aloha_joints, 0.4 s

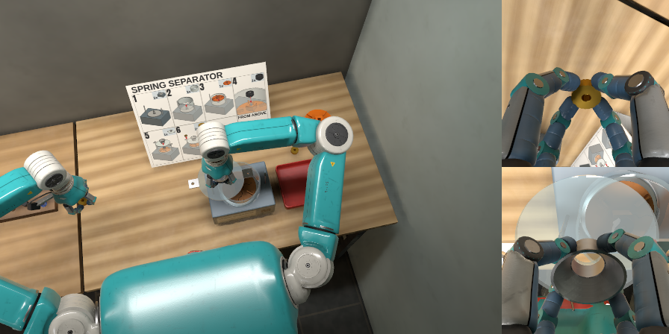R joints 97 48 -60 115 -72 100 46, 362 -109 207, 0 0 -100, -71 -71 0, 29, tips 0 -20 123, 23 0 123, 0 23 123, -20 0 123. L joints 124 81 -104 122 -62 80 126, 374 273 200, 0 0 -100, 37 93 0, 20, tips 0 17 122, 16 0 122, 0 -17 122, -18 0 122. Torso joints 353. Base. Camera -77 -110 1246, 39 -8 -92, -21 -98 -1
[2.171, 1.411, -1.818, 2.134, -1.090, 1.393, 2.206, 0.16, 0.000, 0.017, 0.122, 0.016, 0.000, 0.122, 0.000, -0.017, 0.122, -0.018, 0.000, 0.122, 1.697, 0.833, -1.041, 2.006, -1.256, 1.745, 0.800, 0.23, 0.000, -0.020, 0.123, 0.023, 0.000, 0.123, 0.000, 0.023, 0.123, -0.020, 0.000, 0.123, 0.353, 0.000, 0.000, 0.000]

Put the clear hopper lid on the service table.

[2.172, 1.412, -1.818, 2.134, -1.089, 1.394, 2.206, 0.04, 0.001, 0.000, 0.112, -0.004, 0.003, 0.111, 0.003, 0.005, 0.109, 0.003, 0.003, 0.111, 1.763, 0.671, -1.072, 1.883, -1.275, 1.736, 0.848, 0.11, 0.001, -0.006, 0.117, 0.001, 0.002, 0.112, 0.002, 0.001, 0.112, -0.002, 0.002, 0.115, 0.354, 0.000, 0.000, 0.000]
